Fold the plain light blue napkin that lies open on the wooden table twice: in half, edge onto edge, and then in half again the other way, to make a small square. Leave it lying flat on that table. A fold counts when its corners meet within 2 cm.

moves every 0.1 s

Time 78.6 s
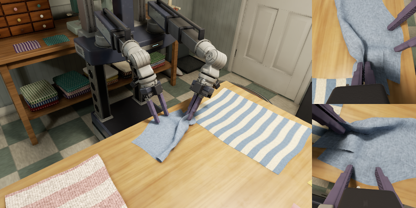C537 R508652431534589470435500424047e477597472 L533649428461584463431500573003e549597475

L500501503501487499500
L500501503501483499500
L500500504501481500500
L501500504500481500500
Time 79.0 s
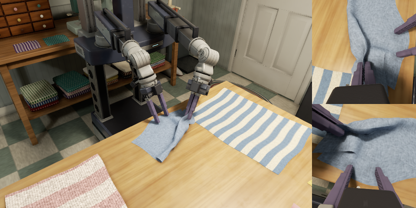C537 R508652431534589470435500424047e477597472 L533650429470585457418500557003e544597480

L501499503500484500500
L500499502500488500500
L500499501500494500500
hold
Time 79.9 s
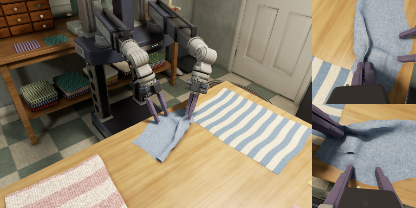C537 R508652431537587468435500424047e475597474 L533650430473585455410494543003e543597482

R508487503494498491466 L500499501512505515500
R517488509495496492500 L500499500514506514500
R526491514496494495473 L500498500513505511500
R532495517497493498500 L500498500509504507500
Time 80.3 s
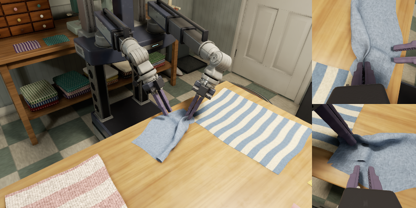C537 R516647435547581465440500420012e475597479 L533650429454585473417469546003e552597471

R534499516499494501483
R534503515501495503500 L500499501
R532505513503495504500
R523507510505496505500
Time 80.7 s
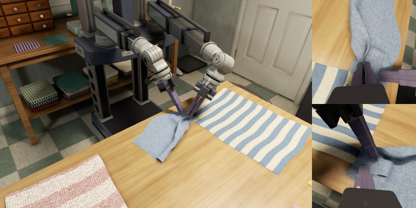C537 R528649439546583468445499417000e485597481 L533650430453585476418467546003e554597469

R513508506505498506500
R505506503503499505500
R501502501
hold
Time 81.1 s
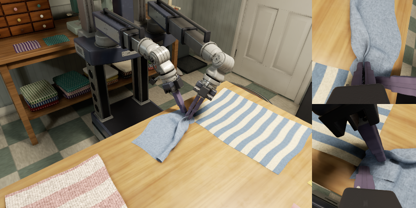C537 R531651441542587473447500415000e491597478 L533650430453585475418467546003e554597469

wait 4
R500499500
hold
hold
R500500500501501501500
R499502500502501502500
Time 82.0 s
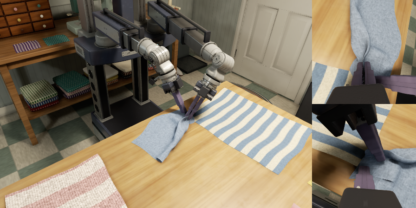C537 R531651441542587473447500416000e491597478 L533650430453585475417467546003e554597469

R499503500502500503500
R499502500502500503500
R500501500
hold
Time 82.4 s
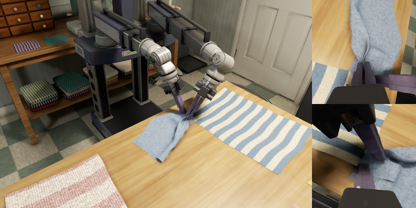C537 R531652441539589476446500416000e493597477 L533650430453585475417467546003e554597469

hold
L500500500499500500509
L501499500497501499500
L501498499494502499518
L503497497491505497500
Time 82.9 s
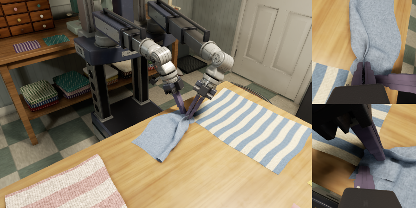C537 R531652441539589475446500416000e493597477 L533649430453584473418470548004e554597470

L503498496489507494526
L505501495488509490500
L505502494488509487516
L507504492490509486500
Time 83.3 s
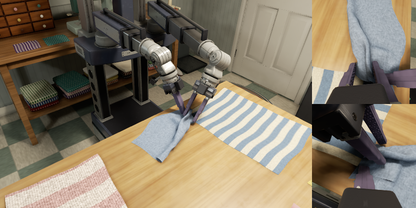C537 R531652440539589475446500416000e493597477 L535649428460584465421488561038e552597473

L508504491491508486505
L509502489492507487500
L510500489492507489500
L511499488494505492500
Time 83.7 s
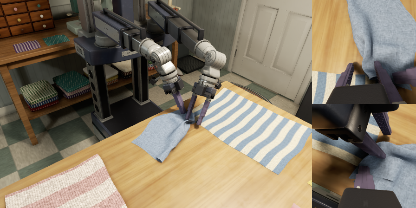C537 R531652441539589475446500416000e493597477 L537650424470586459427507568043e549597474

L512499487496502495500
L512499487498500497500
L513499487
L513499487
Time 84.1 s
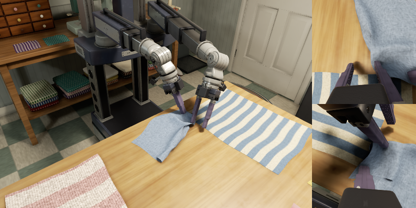C537 R531652441539589475446500416000e493597477 L542650419474586456430515570043e551597470

L513500487
L512500487
L512499487
L512499488
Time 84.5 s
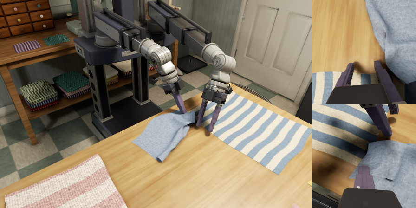C537 R531652440539589475446500416000e493597477 L547650413474586456430515570043e555597465

L511499489
L509499490
L507499492
L504500495
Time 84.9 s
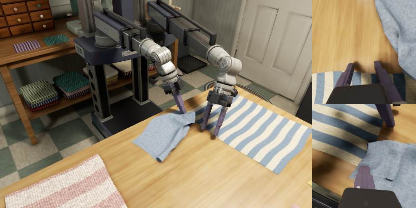C537 R531652441539589475446500416000e493597477 L551650409474586456430515570043e559597461

hold
L500499500
hold
hold
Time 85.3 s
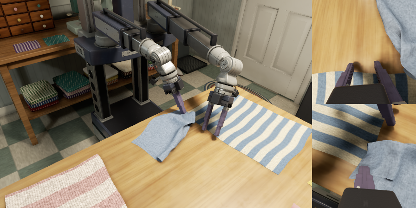C537 R531652441539589475446500416000e493597477 L551650409474586456430515570043e559597460

L499498502500506503493
L498497504501512505478
L497496507502520508500
L494494510502526508471
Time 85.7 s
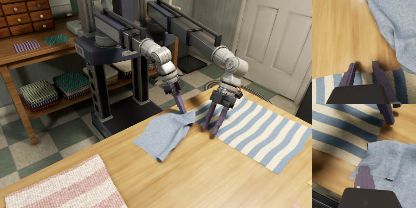C537 R531652441539589475446500416000e493597477 L550649411463585461440510579030e564597458

L491494512502530507500
L488495513503531505486
L486498512503532502500
L485500511504531500495
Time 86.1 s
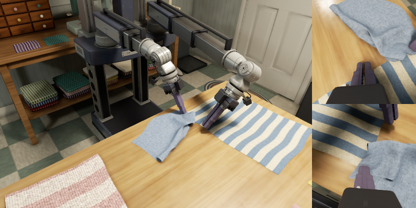C537 R531652440539589475446500416000e493597477 L547648415446582480471504596004e571597449

L486502510504526499500
L490502507503518499500
L494501504502510499500
hold
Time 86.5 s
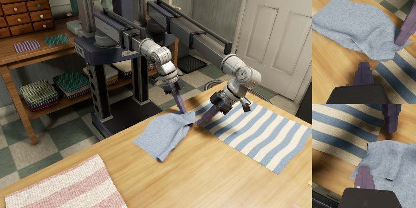C537 R531652441539589475446500416000e493597477 L542649418445583502504500600000e568597441

hold
hold
hold
L503500503
L506500507
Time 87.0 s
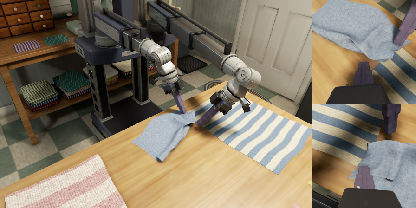C537 R531652440539589475446500416000e493597477 L542649419445583503505500600000e568597440

L509501512499500499500
L508501515
L501502516500500498500
L492503515500500497500
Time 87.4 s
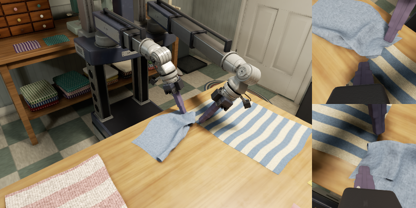C537 R531652441539589475446500416000e493597477 L545649424446584502505501600000e569597446

L485503511500500497500
L482502508500500498500
L481501504
L480501502500500499500
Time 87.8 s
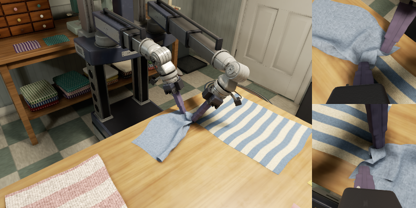C537 R531652441539589475446500416000e493597477 L537650428449586502505500600000e562597450

L483501500
L487501499500500499500
L494502499500500498500
L497502499500500497500
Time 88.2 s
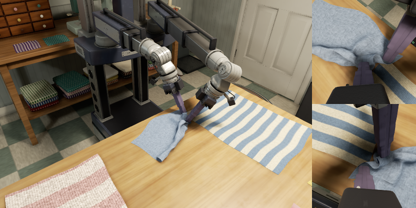C537 R531652440539589475446500416000e493597477 L533651428451587502505500600000e556597450

L500502500
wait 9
L500500500
hold
hold
hold
L500500500500500499500
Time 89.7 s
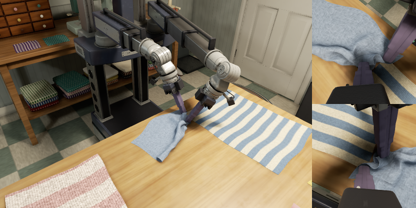C537 R531652440539589475446500416000e493597477 L533652428452588502505500600000e555597450

hold
hold
hold
hold
hold
hold
L500500500
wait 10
L500500500
hold
hold
L500500500500500499500
hold
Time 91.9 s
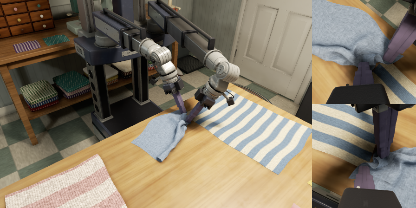C537 R531652440539589475446500416000e493597477 L533652428453588502505500600000e555597450

hold
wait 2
L502500499
L504500498
L507500497
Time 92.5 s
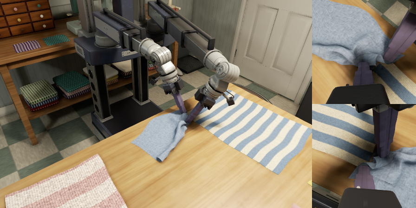C537 R531652440539589475446500416000e493597477 L533652427454589502505500600000e555597450

L509499497
L511499497
L511499496
L510500496
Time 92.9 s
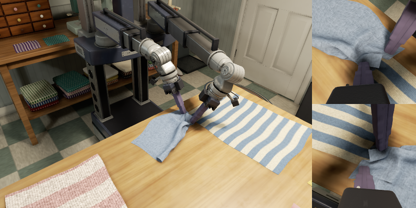C537 R531652440539589475446500416000e493597477 L537652426454589502505500600000e558597448

L509499496500500500500
L509496495502500503500
L509492495503499507510
L509487497500495512508
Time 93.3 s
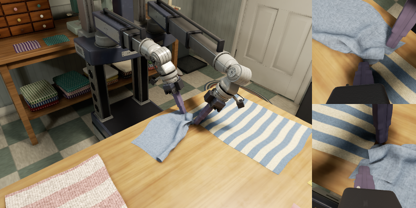C537 R531652440539589475446500416000e493597477 L541651424450587504504498600000e563597445

L509482501496489515521
L509480505495480515500
L507481507497474513538
L502486507499470510500
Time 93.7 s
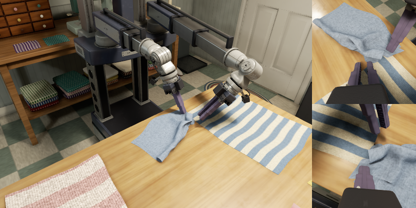C537 R531652441539589475446500416000e493597477 L544644425436576486481502598017e574597457

L497491507501469507534
L493494509501470504500
L492496511499473502522
L492497510498479501500
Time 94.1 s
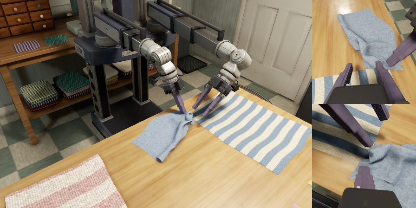C537 R531652440539589475446500416000e493597477 L542641429442572461444499583053e568597475

L494498507498485500500
L497499503499492500500
hold
L501500500500499500500
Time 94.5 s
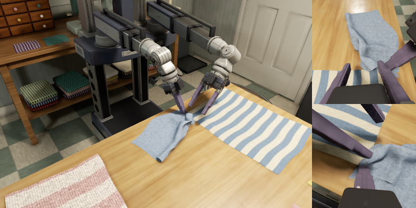C537 R531652440539589475446500416000e493597477 L541641431448571452433500574057e563597483

hold
hold
R500498500499499499500 L501495501502495505503
R500495500498499496500 L502490502504490512506
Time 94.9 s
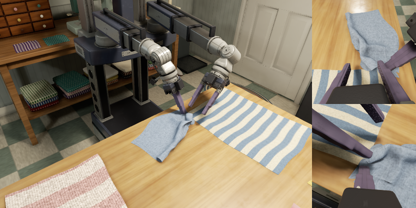C537 R531652441539589475446500416000e492597477 L541641431448570452431498572057e563597484

R500491500496498493500 L503485504508483520500
R500487501495497491500 L502480505511479525511
R500485501494496490500 L501479506513477528500
R500484501494496490500 L501480506514478528504
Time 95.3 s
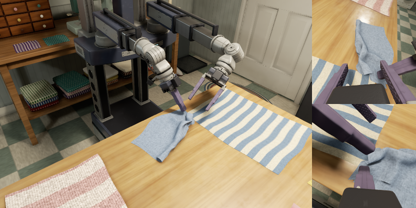C537 R531649441548583472449500414000e487597480 L542635432442562447421471553068e567597488

R499484501494495490500 L500481506516479528500
R500483501495495490500 L499482506517480529503
R500482500495495489500 L498483506519481529500
R500481500495494489500 L497485506519482528504
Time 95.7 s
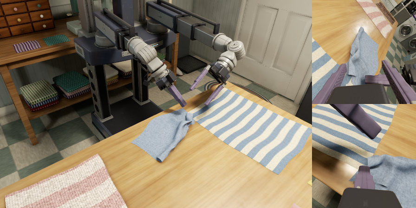C537 R531642441562572470455501411000e480597482 L542628435436550441431429515075e570597493

R499480501495494489500 L497486507520482528500
R499479501495494489500 L496487507520483527500
R500482501496495490500 L497489506517486523500
R500486500497496493500 L497492504513490517500
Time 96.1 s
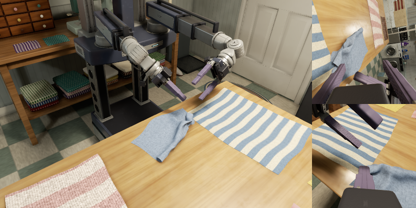C537 R530635441574561471463500407000e474597482 L540623437433542439461410480079e570597497

R500492500 L499496502507495510500
R500496501499499498500 L499498501503498504500
R500498501
hold
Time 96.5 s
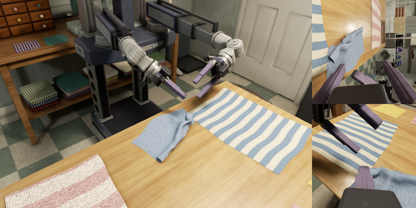C537 R530633441576558471465500406000e472597482 L540622438433541438470409472079e569597498

L500499500
R500501500 L500501500
R500508500e500508499 L500507500e500508500
R500517500e500517499 L500516501e500517500
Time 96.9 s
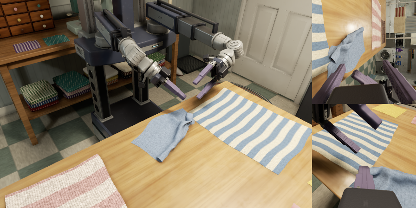C537 R530635441576558471465500406000e472598482 L540624437433541438470409472079e569598498

R501525501e501523499 L500525501e500523500
R501529501e502525499 L500529500e499525499
R500530501e502524499 L500530500e499524498
R499528500e501524499 L500527500e500524499
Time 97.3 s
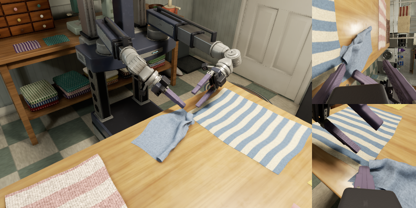C537 R530646441576559471465500406000e473607482 L540635437433542439469409471079e569607497

R500523500e499524500 L500523501e501524501
R500514500e498519500 L500514501e501519501
hold
hold
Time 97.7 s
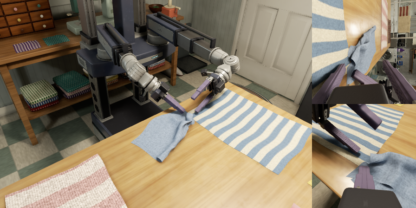C537 R530651441577557471465500406000e472615482 L540640438433540438470409473079e569615498

L500498500
hold
hold
L499500500500499500500
R500500501 L497500499500497499500
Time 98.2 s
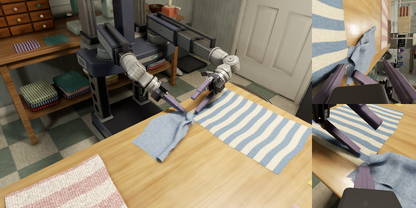C537 R530651441577558471465500406000e472614482 L540640437433541438470409472079e569614498

R500501501501500501500 L495500497500495499500
L494499496500494500500
L493499496500493500500
R500500501500500501500 L492500495500493500500
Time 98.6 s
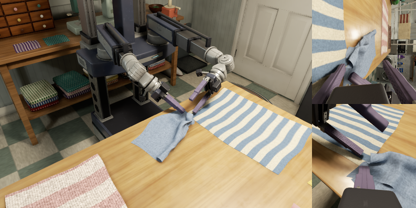C537 R530651441576558472465501406000e472614482 L537640436439541432472409470079e564614500

R500501501 L492500495500493499500
L493500494500493500500
R500501500500500501500 L494499495500494500500
L496499495500496500500
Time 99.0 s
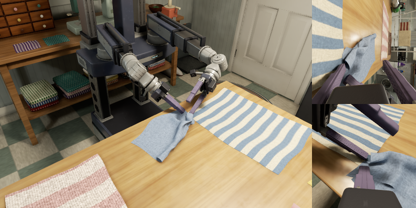C537 R530651441576559471464500407000e473614482 L534640434445541427475409467079e558614501

L498499497
hold
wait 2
L499499499
L498499499500499501500
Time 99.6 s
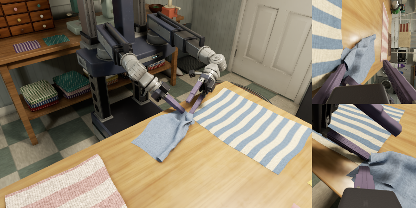C537 R530651441576559471464500407000e473614482 L534640433446541427475409467079e557614501

L496499500
L494499502
L494500500
L494500497
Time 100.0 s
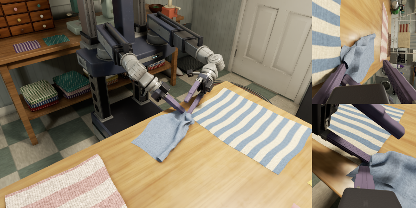C537 R530651441576559471464500407000e473614482 L532640433446541427476409467079e555614502

L495500495
L495499494
L497499495
L498500496
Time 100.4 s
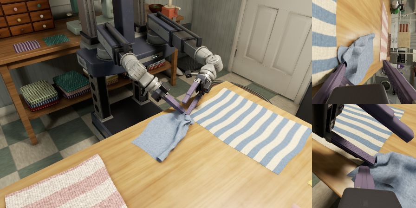C537 R530651441576559471464500407000e473614482 L530640431446541427476409467079e554614500

L499500498
hold
L500499500500500500500
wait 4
L501499500
hold
hold
hold
L502500503500501500500
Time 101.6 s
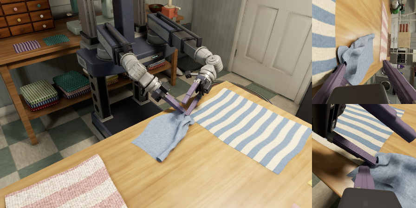C537 R530651441576559471464500407000e473614482 L530640430446541427476409467079e554614499

L505500506500502500500
L510499507500504500500
L513499506500505500500
L514498502500507500500
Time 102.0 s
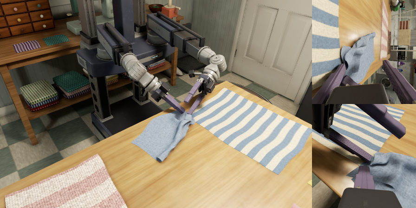C537 R530651441576559471464500407000e473614482 L533640433443541429474409468079e558614500

L512498498499507500500
L512498494499507500500
L509498492500507501500
L508498492500506501500
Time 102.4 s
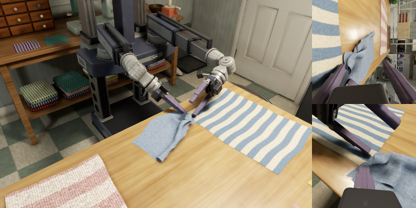C537 R530651441576559471464500407000e473614482 L538640431436540435472408471079e566614494

L505498494500504501500
L503499497500502500500
hold
hold
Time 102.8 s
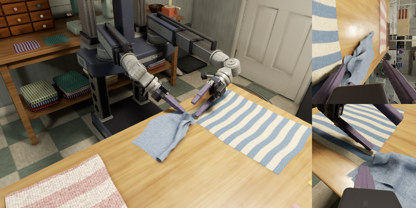C537 R530651441576559471464500407000e473614482 L539640429433540437471408472079e569614491

hold
L499499500498501498500
L497499500496502496500
L494499499494504494500
L493499498493505493500
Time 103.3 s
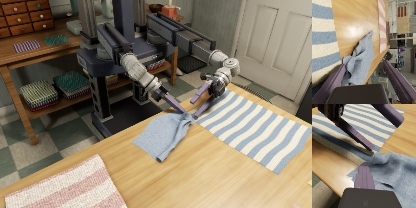C537 R530651441576559471464500407000e473614482 L538640429433540437466408478079e568614491

L492499497492505492500
L491500497493504493500
L489501495496502495500
L489502494
